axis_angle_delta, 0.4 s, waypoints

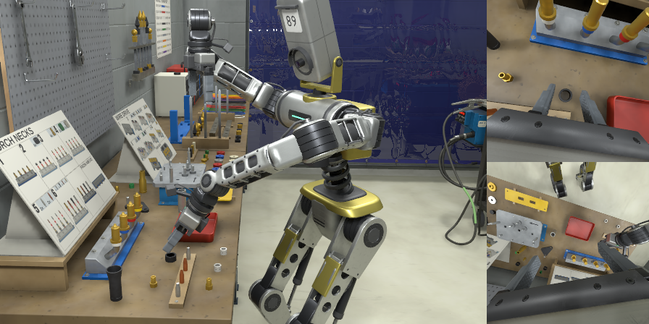R 386 -118 404, 0 0 -100, 0 100 0, 110. L 564 82 51, 48 -31 -82, -54 -84 0, 48. Base. Camera 940 1171 618, -46 -84 -29, -88 47 1

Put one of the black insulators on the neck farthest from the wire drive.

right position: 0.0 0.0 0.0
left position: -0.1 0.1 -3.2; rotation: -0.43 -0.03 -0.90 0.1
base: 0.0 0.0 0.0
